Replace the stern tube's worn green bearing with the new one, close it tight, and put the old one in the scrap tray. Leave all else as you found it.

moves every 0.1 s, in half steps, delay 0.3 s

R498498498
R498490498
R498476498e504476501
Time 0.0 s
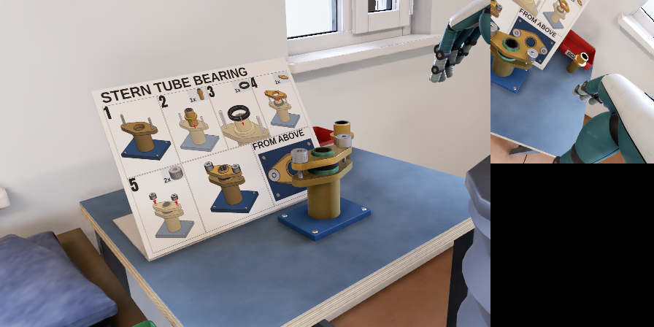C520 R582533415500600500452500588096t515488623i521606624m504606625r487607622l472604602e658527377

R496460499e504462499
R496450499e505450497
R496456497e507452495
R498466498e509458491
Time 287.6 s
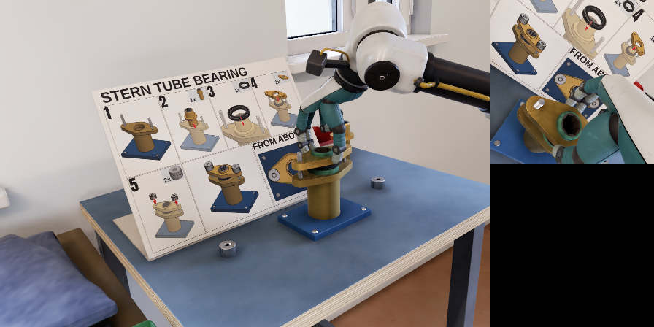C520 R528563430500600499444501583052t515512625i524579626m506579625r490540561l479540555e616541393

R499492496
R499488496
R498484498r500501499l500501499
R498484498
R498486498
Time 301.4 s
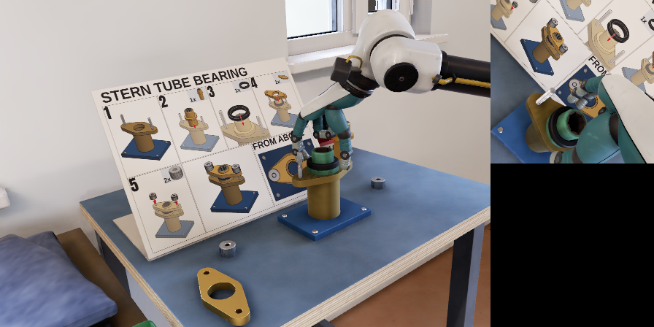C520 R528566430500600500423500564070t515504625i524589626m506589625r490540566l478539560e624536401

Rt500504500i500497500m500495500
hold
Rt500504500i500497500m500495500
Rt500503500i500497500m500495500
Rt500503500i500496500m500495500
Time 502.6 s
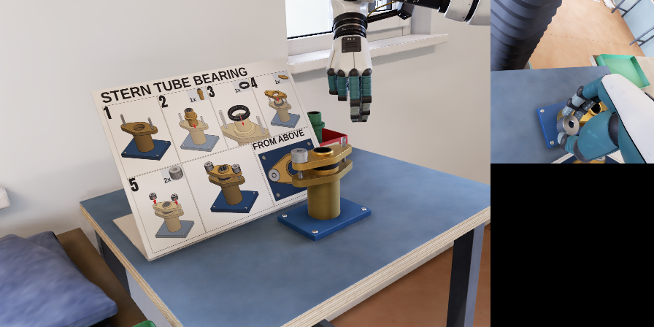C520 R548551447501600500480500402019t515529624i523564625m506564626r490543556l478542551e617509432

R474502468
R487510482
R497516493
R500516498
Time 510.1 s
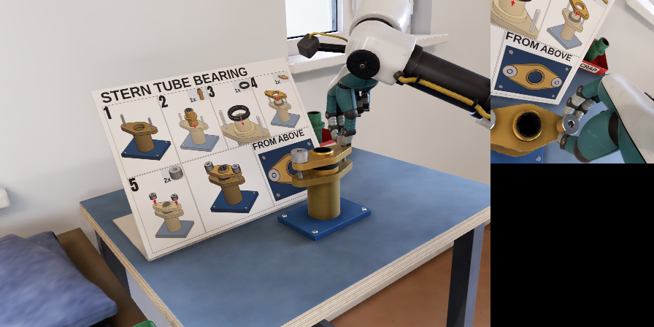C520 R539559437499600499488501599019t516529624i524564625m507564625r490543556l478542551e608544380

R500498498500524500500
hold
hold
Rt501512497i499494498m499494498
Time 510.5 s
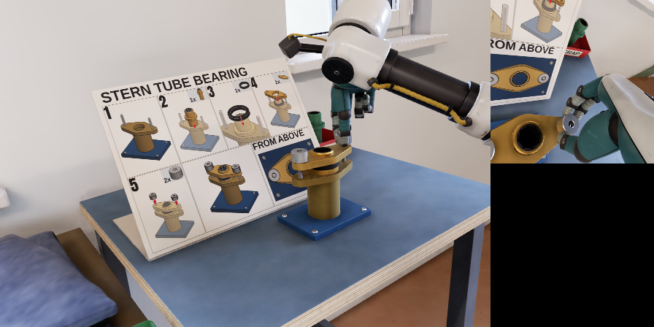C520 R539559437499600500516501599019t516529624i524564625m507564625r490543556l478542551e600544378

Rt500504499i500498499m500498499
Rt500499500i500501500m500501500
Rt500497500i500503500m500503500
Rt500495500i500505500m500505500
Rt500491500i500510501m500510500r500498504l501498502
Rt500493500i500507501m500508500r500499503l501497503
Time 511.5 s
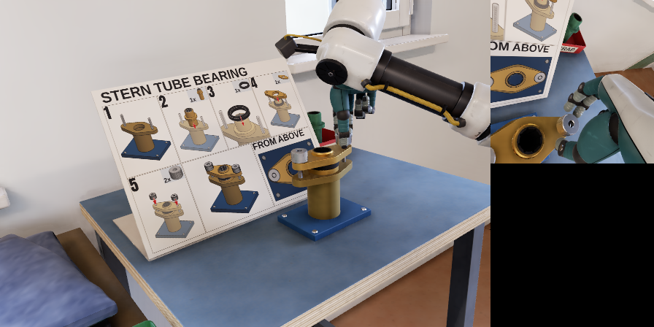C520 R539559437499600499520501598039t516520624i524574625m506574625r490542559l479540553e599543378

Rr500500502
Rr500500502l501500502
hold
Rr500499501l500500501
R500496498500498500500r500499501l500500501
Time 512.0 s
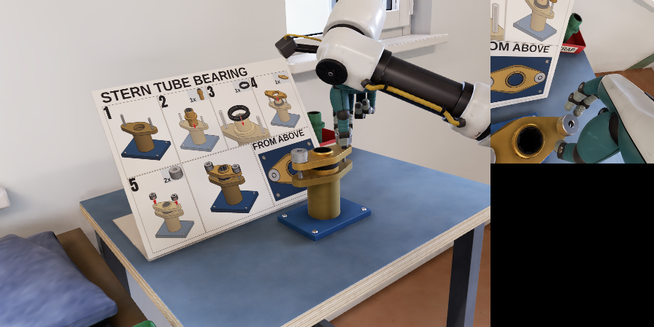C520 R539559437499600499520501598041t515519624i524574626m506575625r490541564l479539557e599543378

R498496498500484500500
R498496498500470500500
R501498496500462500500
R503498496502460500500
R502498498502462500500
R500496498500462500500
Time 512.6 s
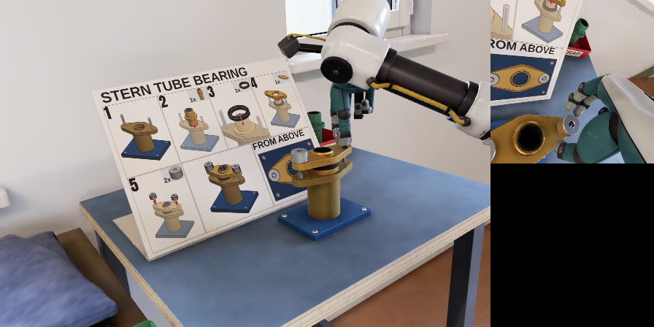C520 R539559437499600499509501600041t515519624i524574626m506575625r490540566l479539560e601544378

R498496498500460500500
R498498498500460500500
R498498498500462500500
R500496498500462500500
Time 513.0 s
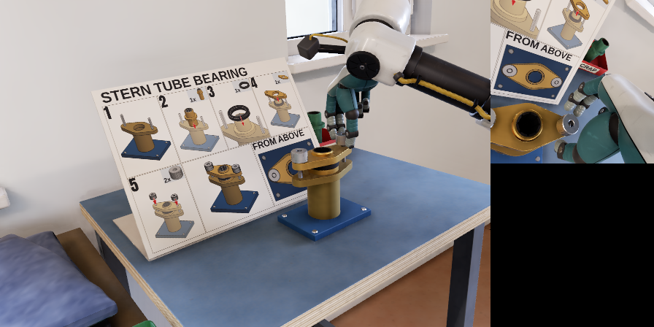C520 R539559437500600500484500599041t515519624i524574626m506575625r490540566l479539560e610544381

R500496498500462502500
R498496498500460502500
R498498498500460500500
R498498498500462500500
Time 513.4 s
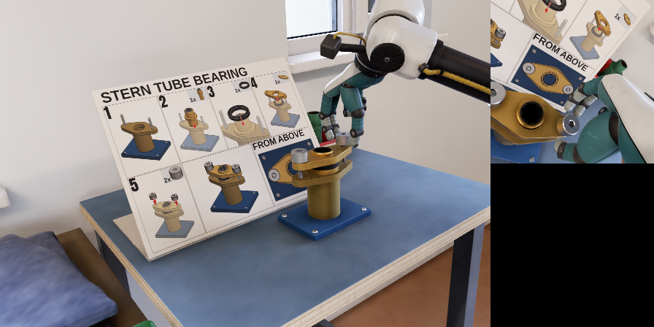C520 R539559437500600500457500590041t515519624i524574626m506575625r490540566l479539560e619542388

R498498498500462500500
R498498498500460500500
R498498498500460500500
R498496498498462502500
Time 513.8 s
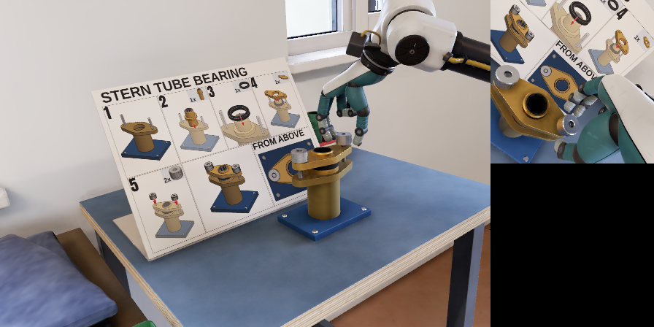C520 R539559437500600500431500572041t515519624i524574626m506575625r490540566l479539560e629537398

R498496498498462502500
R498498498500462500500
R498498498500460500500
R496498497500460500500
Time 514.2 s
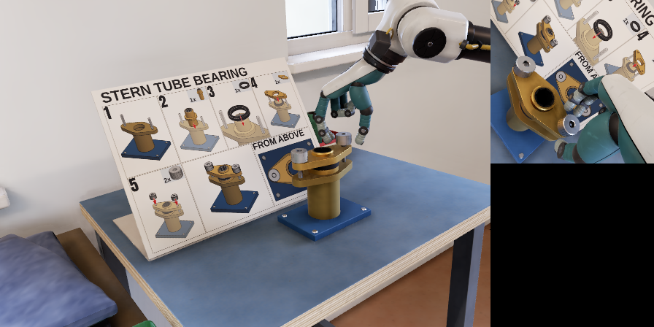C520 R539559437500600499413500549041t515519624i524574626m506575625r490540566l479539560e638527410

R498498500500462500500
R498498500500462502500
R498496498500460500500
R498496498500462500500
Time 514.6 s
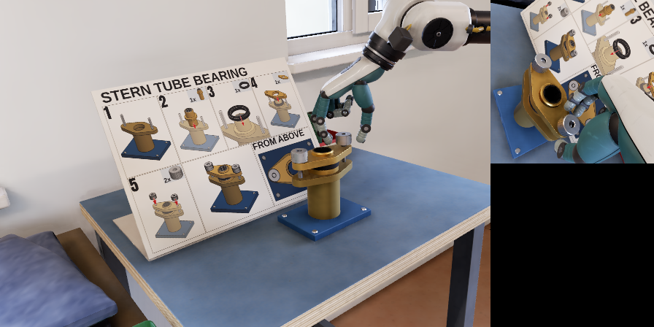C520 R539559437501600500403501523041t515519624i524574626m506575625r490540566l479539560e642515421

R498496498500462500500
R498498498498462500500
R498496498498460500500
R498496498500460500500
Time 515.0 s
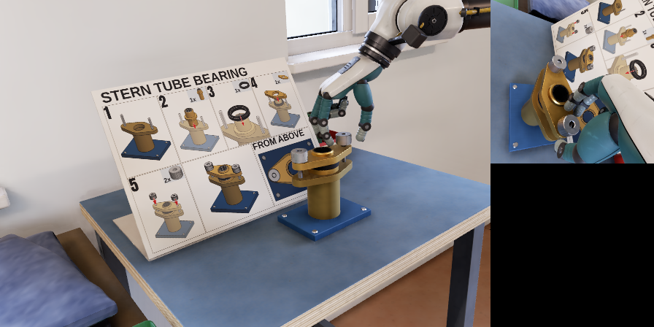C520 R539559437500600500400500494041t515519624i524574626m506575625r490540566l479539560e642505429

R498496498500460500500
R498498498500462500500
R498498498500462500500
R498498498500460500500
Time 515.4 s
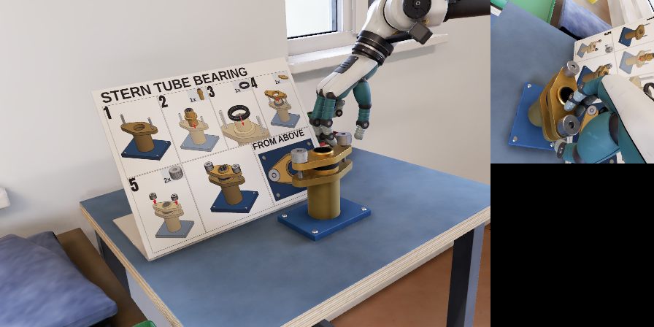C520 R539558437501600500406500467041t515519624i524574626m506575625r490540566l479539560e639502431

R498496498500460500500
R498496498500460500500
R500498500500460500500
R500498500500462500500
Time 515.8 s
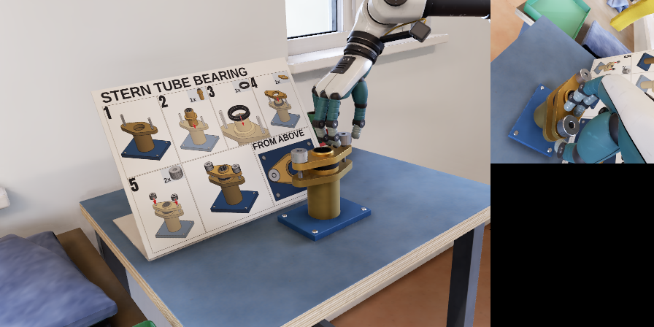C520 R539559437500600500419500442041t515519624i524574626m506575625r490540566l479539560e633507430

R500496498500462498500
R498496498500462498500
R498498498500460500500
R500498498500462500500
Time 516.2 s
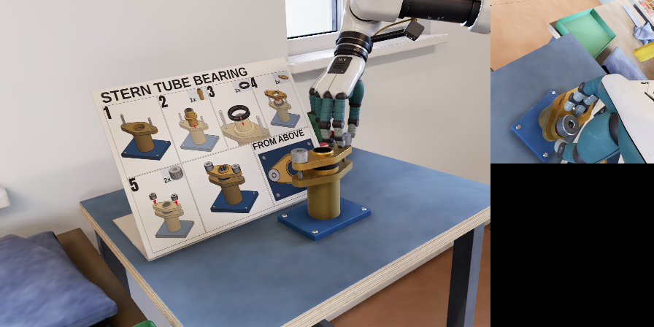C520 R539559437500600500439500421041t515519624i524574626m506575625r490540566l479539560e625513428

R501496496500462498500
R501496496502464498500
R498496498502476500500
hold
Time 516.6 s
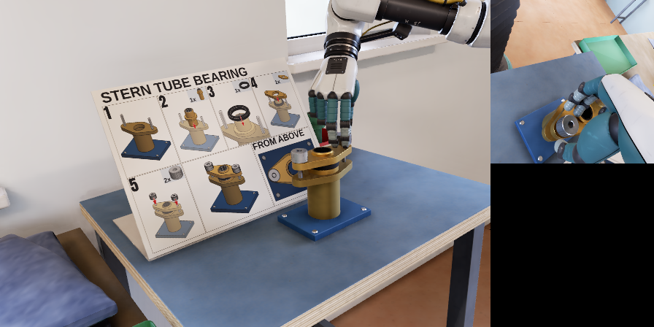C520 R539559437500600499460500408041t515519624i524574626m506575625r490540566l479539560e615518425

R502498498
hold
Rt500505500i499494500m500495500
hold
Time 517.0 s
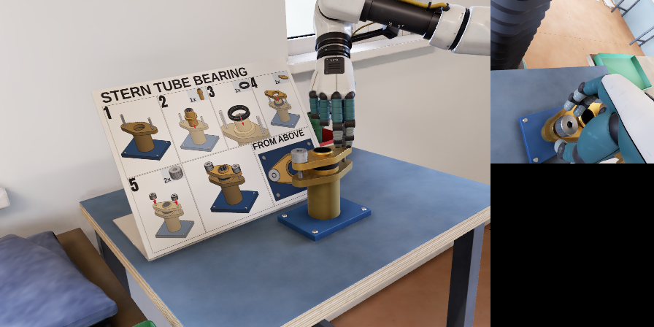C520 R539558437500600500480500402041t515519624i524574626m506575625r490540566l479539560e608520423

Ri500494500m500495500
Rt499504500i500494500m500495500
Ri500494500m500495500
Rt500504500i500494500m500495500
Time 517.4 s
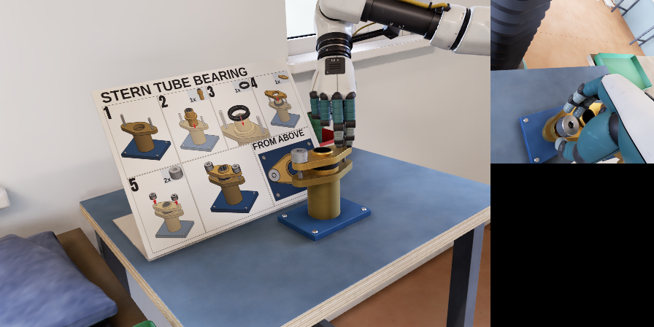C520 R539559437500600500480500402033t516522624i524569626m506571625r490540566l479539560e608520423

Rt500504500i500498500m500495500
Rt500499500i500499499m500495500
Rt500503499i499496499m500498499
Rt501509498i499493498m500496498r500500498l500501498
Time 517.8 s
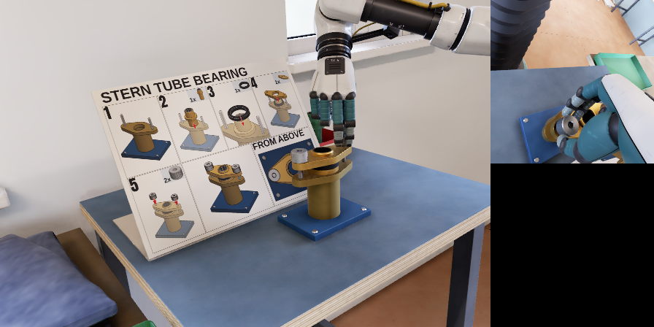C520 R539559437500600500480500402023t515526624i524563626m506565625r490540566l479539560e608520423

Rt501514497i499491498m500495497r500500497l501500497
Rt501512497i499492498r500500497l501500497
Rt501512497r500500497l501500497
Rm500494498r500500497
Rr500500497l500500498
R500496498500502500500r500500497l500500498
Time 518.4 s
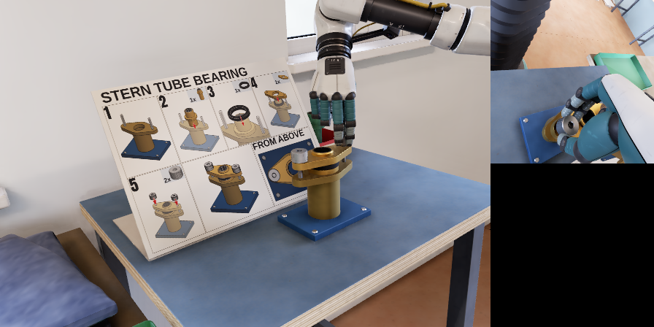C520 R539559437500600500480500402020t515527624i524562626m506563625r490540563l479539557e608520423

R500496498500516500500
R500496498500530500500r500501497l500501498
R500496498500538500500
R500496498500540500500t502513497i498491497
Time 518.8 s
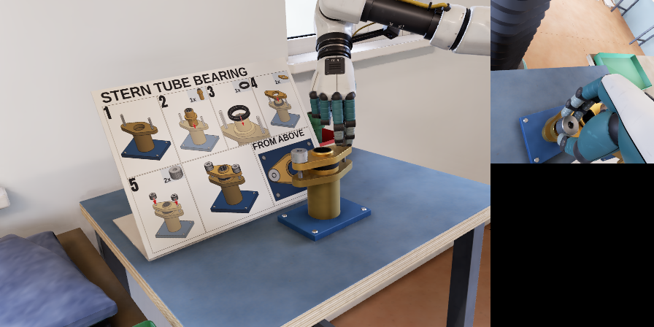C520 R539559437500600500480500402020t515527624i524562626m507563625r490540560l479539554e609520423

R500496498500540500500t503515496i498490497m499492497r499501499l500501499
R500498498500538500500t503517495
R500498498500538500500m499492496r499501499l500501499
R501496496500540500500r500502499
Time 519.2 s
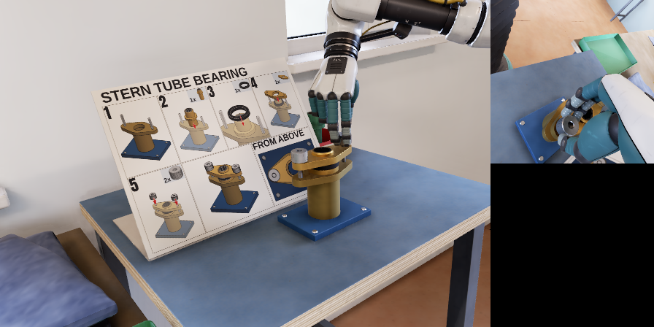C520 R539559437501600500456500410020t514528624i524562626m507563625r491541557l479540552e617517426

R501496496502540500500
R501496496502540502500
R500496498500540502500
R500496498500538500500
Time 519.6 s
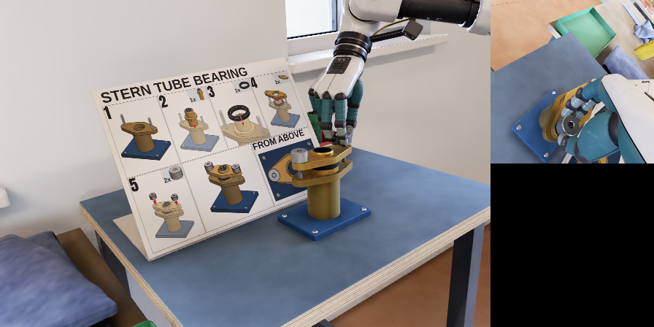C520 R539559437501600499433500426019t514528624i524562626m506563625r490542556l478542551e627512429

R500496498500538500500
R500496498500540500500
R500496498500540500500
R500496498502540500500
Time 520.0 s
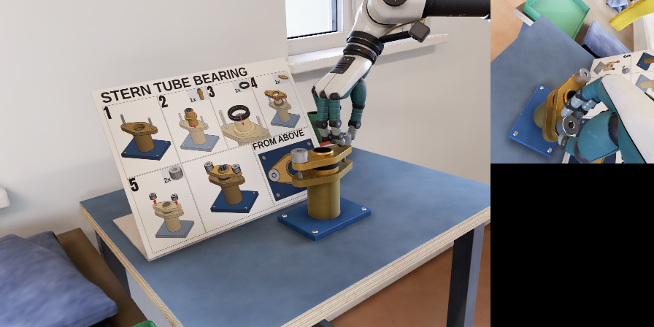C520 R539559437501600499415500448019t514528624i524562626m506563625r490543556l478542551e635506431

R500496498502540500500
R500498498500540500500
R500498498500540500500t504516496i498489496
R500496498502538500500
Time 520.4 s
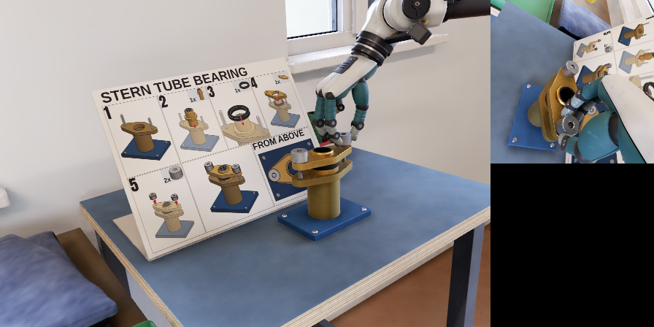C520 R539559437500600499403500474019t514528624i524562626m506563625r490543556l478542551e640502431

R501498496502538498500
R501498496500540498500
R501498496500542500500
R501498496500540500500
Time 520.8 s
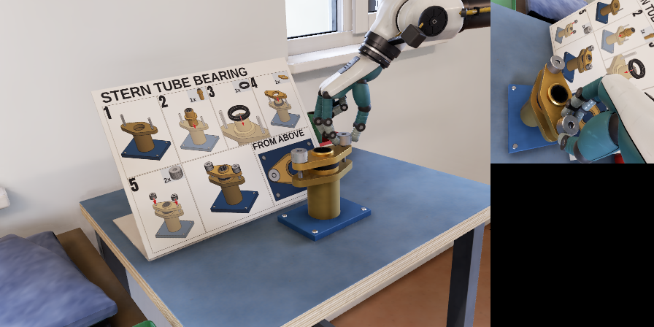C520 R539559437500600499400500499019t515528624i524562626m506563625r490543556l478542551e643506428

R501498496500540498500
R501498496500540498500
R501498496500538498500
R501496496500538498500
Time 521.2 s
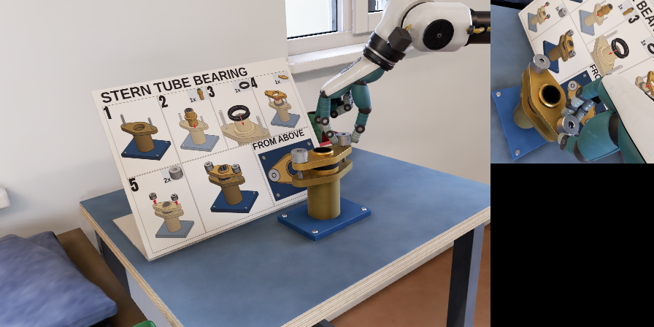C520 R539559437499600499405500531019t515528624i524562626m506563625r490543556l478542551e642517419

R501496496500538498500
R501498496502540500500
R501498496502540500500
R501496496500540498500
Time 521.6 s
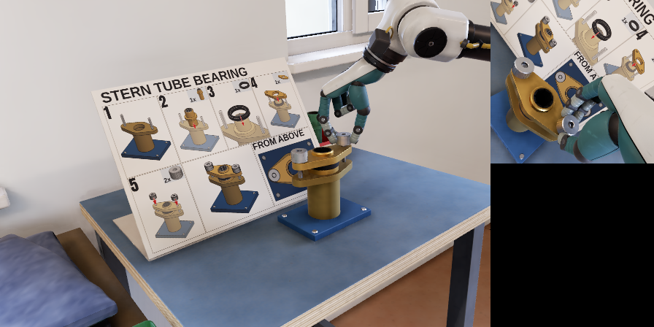C520 R539559437500600499417500556019t515528624i524562626m506563625r490543556l478542551e636529408

R501496496500540498500
R501496496500540498500
R501498496500540498500
R499498496500538498500
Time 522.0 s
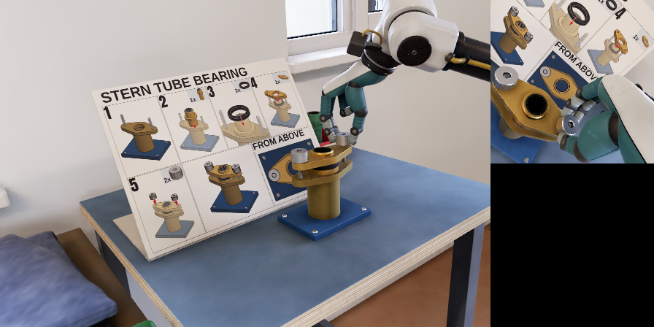C520 R539559437499600499436500577019t515528624i524562626m506563625r490543556l478542551e627538396

R499498496500538498500
R499498496500540498500
R499498496500540498500
R499498494500538500500
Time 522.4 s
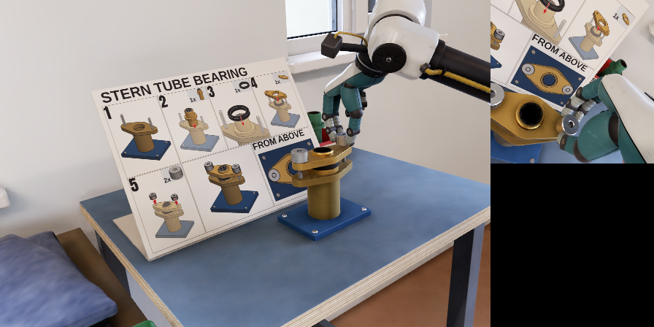C520 R539559437499600500458500591019t516528624i524562626m506563625r490543556l478542551e617543386

R501496496500538500500
R499496496498540500500
R499496496498540498500t501516495i498488496m500492497
R499496496500536498500
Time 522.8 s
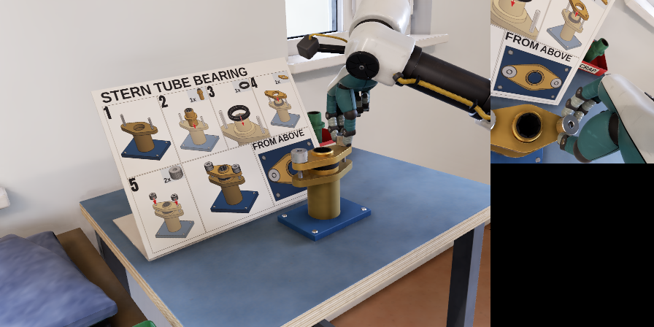C520 R539559437499600500488500599019t515528624i524562626m506563625r490543556l478542551e608544380

R499496496500524500500
hold
hold
Rt503512497i498491497m500493498
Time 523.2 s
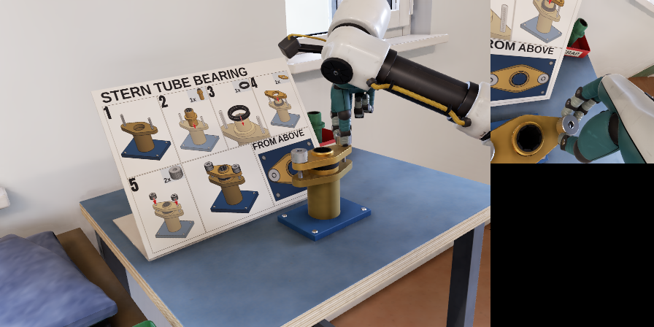C520 R539559437499600500516500599019t514529624i525562626m506563625r490543556l478542551e600544378

Rt501504499i499497499m500498499
Rt500499500i500501500m500501500
Rt500497500i500503500m500503500
Rt500495500i500505500m500505500
Rt501490500i500512499m500510499r500498504l500499504
R500498498t501494500i499510499r500499503l500499503
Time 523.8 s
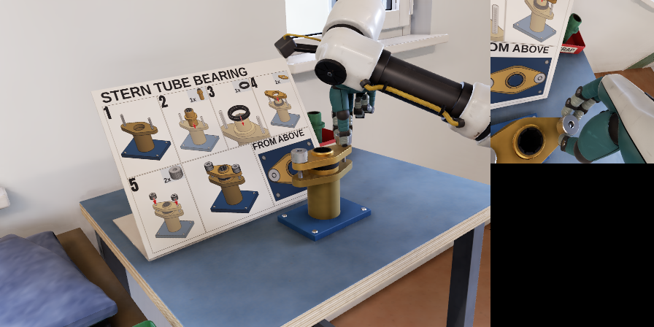C520 R539559437499600500520500598022t514527624i525564626m506565626r490543556l478542551e599543378

Ri499505500m500504500r500498506l501498506
Rr500499504l500499503
Rr500500504l500500503
Rr500500502l500500502
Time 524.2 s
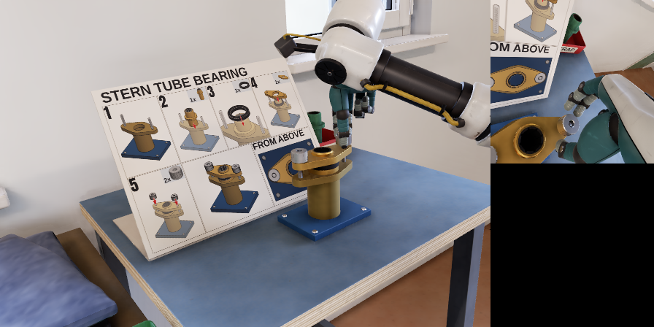C520 R539559437499600500520501598040t515519624i525574625m506574625r490542559l478541554e599543378

Rr500500502
Rr500500502l501500501
R500496498500498498500r500500502l501500501
R500496498500484500500r500499501
R500498498500470500500
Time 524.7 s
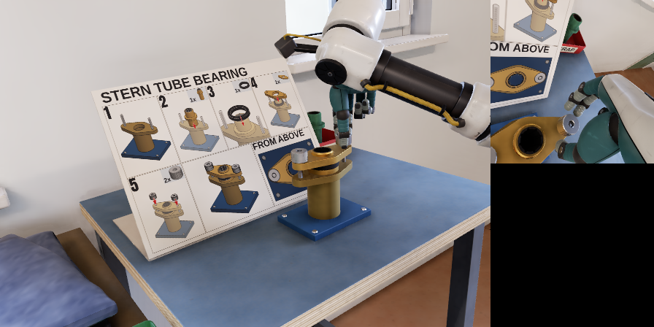C520 R539559437499600500520501598040t515519624i524575626m506575625r490541564l478539558e599543378

R501498496500462500500
R501496496500460500500
R500496498500460500500
R500498498500462500500
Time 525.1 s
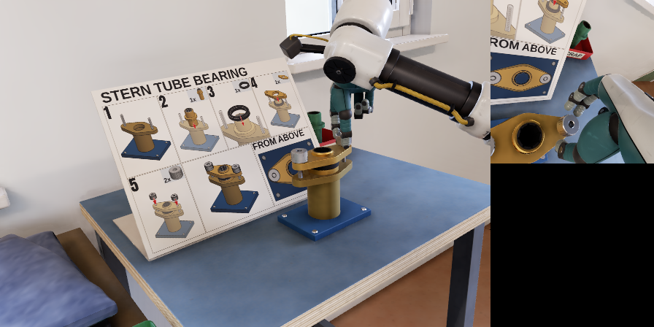C520 R539559437500600500506500600040t515519624i524575626m506575625r490540566l479539559e602544378

R500498498500462500500
R498498498500460502500
R498496498500460502500
R500496498500460500500
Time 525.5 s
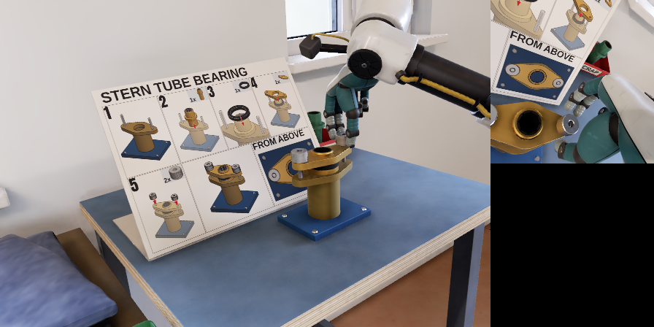C520 R539559437500600499477501597040t515519624i524575626m506575625r490540566l479539559e610544381

R500496498500462500500
R498496498500462500500
R498498498500462502500
R500498498500462502500
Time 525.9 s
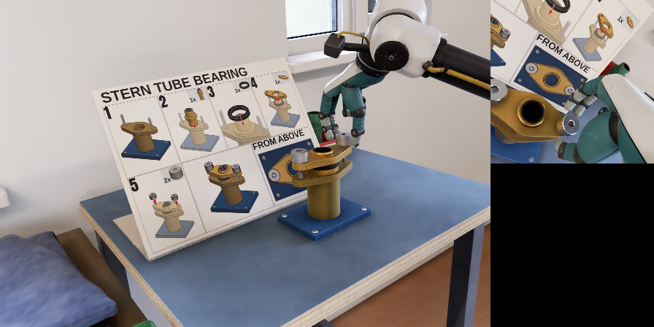C520 R539559437500600499450501587040t515519624i524575626m506575625r490540566l479539559e619542388

R500498498500460500500
R498496498500460500500
R498498498500460500500
R498498498500462500500
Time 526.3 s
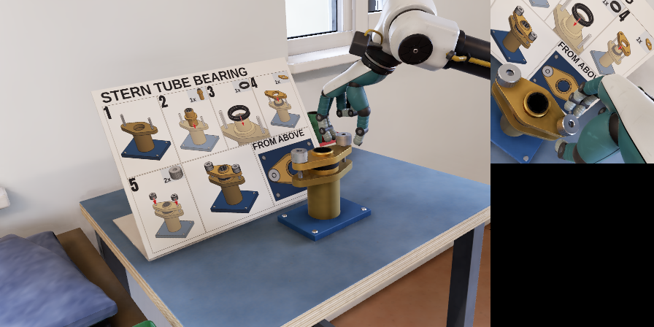C520 R539559437500600499428500570040t515519624i524575626m506575625r490540566l479539559e629537398

R498498500500462502500
R498496500500462502500
R498496500500460500500
R498498498498462500500
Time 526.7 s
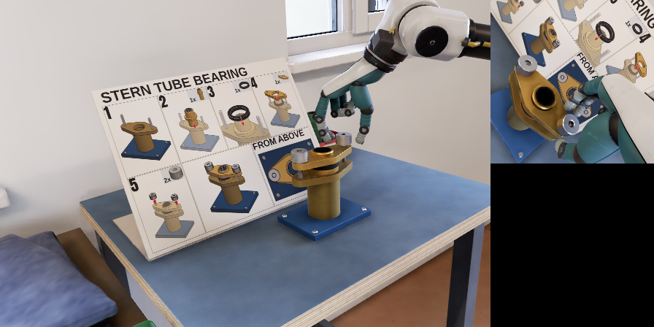C520 R539559437500600500411501546040t515519624i524575626m506575625r490540566l479539559e638527410

R498498498498462500500
R498498498500462500500
R496498497500460500500
R498498498500460500500
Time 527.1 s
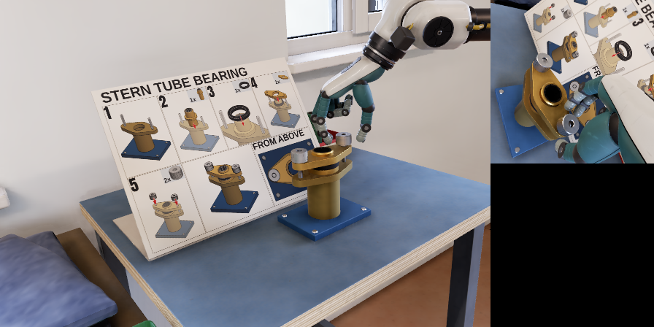C520 R539559437500600499403501523040t515519624i524575626m506575625r490540566l479539559e643514422

R496496499500460502500
R498498500500462502500
R498498498500462500500
R498498498500462498500
